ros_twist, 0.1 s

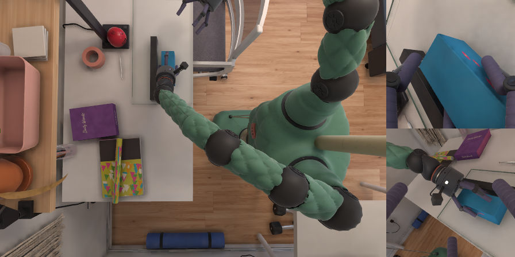R 454 -444 985, 63 73 -25, 76 -65 1, 102. L 551 -366 800, 0 -75 -66, -87 33 -38, 78. Camera 453 -32 1761, -2 -3 -100, -100 0 2

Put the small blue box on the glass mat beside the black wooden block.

right_twist: {linear: {x: 0.000, y: 0.000, z: 0.000}, angular: {x: 0.00, y: 0.00, z: 0.00}}
right_gripper: {position: 0.102}
left_twist: {linear: {x: -0.003, y: 0.035, z: 0.170}, angular: {x: 0.00, y: 0.00, z: 0.00}}
left_gripper: {position: 0.078}
